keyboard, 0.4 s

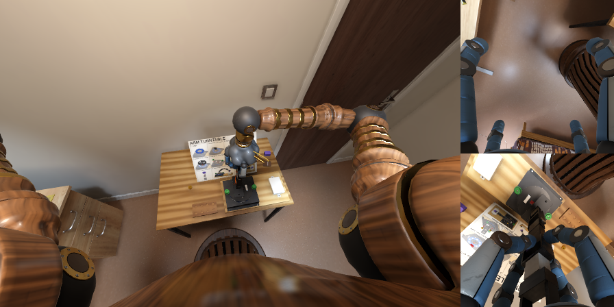R 44 611 333, -1 100 0, -100 -1 -10, 13, tips 0 -16 178, 28 0 178, 0 17 179, -29 0 177. L -661 566 -195, 1 100 1, 19 -1 98, 195, tips 0 110 179, 110 0 179, 0 -110 179, -110 0 179. Base. Camera 987, 0 84 55, 100 0 0

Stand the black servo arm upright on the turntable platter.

R> d17 f19 s1 q3 x13
